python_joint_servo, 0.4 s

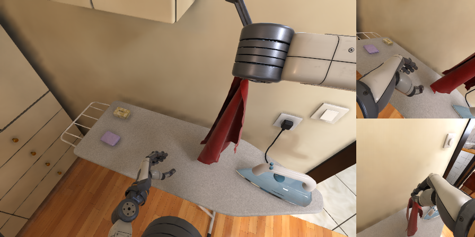R joints 126 -13 -95 80 74 -96 146, 463 150 1403, 48 33 -81, 68 -72 11, 0, tips 11 41 124, 19 49 125, 7 45 63, -10 43 56, -22 42 51. L joints -46 11 27 115 88 -20 4, 317 303 1050, 67 -56 -49, -65 -76 -1, 50, tips 15 -15 124, 21 -80 125, 4 -79 125, -12 -80 122, -27 -82 109. Torso joints 805. Camera 73 179 1664, 58 21 -79, 35 -94 1
right.servo_j([2.197, -0.220, -1.661, 1.402, 1.285, -1.677, 2.548])
right.gripper.move(0.000)
right.move_thumb(0.011, 0.041, 0.124)
right.move_index(0.019, 0.049, 0.125)
right.move_middle(0.007, 0.045, 0.063)
right.move_ring(-0.010, 0.043, 0.056)
right.move_little(-0.022, 0.042, 0.051)
left.servo_j([-0.802, 0.192, 0.477, 2.011, 1.532, -0.354, 0.075])
left.gripper.move(0.050)
left.move_thumb(0.015, -0.015, 0.124)
left.move_index(0.021, -0.080, 0.125)
left.move_middle(0.004, -0.079, 0.125)
left.move_ring(-0.012, -0.080, 0.122)
left.move_little(-0.027, -0.082, 0.109)
torso.move(0.805)

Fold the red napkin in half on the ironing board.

right.servo_j([2.181, -0.218, -1.661, 1.398, 1.267, -1.675, 2.544])
right.move_thumb(0.016, 0.056, 0.118)
right.move_index(0.019, 0.034, 0.119)
right.move_little(-0.021, 0.041, 0.052)
left.servo_j([-0.799, 0.182, 0.464, 2.006, 1.525, -0.341, 0.076])
left.move_thumb(0.015, -0.014, 0.124)
left.move_ring(-0.012, -0.079, 0.122)
